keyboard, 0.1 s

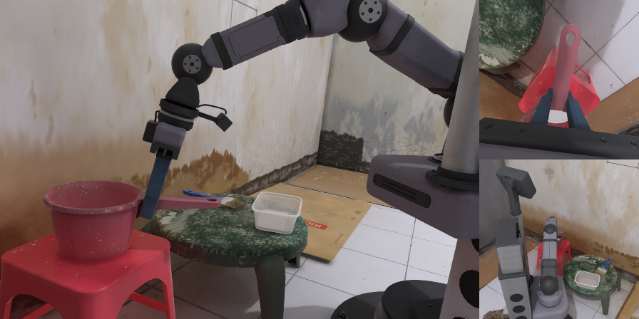R -147 246 644, -23 97 -1, 9 1 -100, 29. Camera 563, 2 21 98, 100 -9 0

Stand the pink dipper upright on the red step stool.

> x29
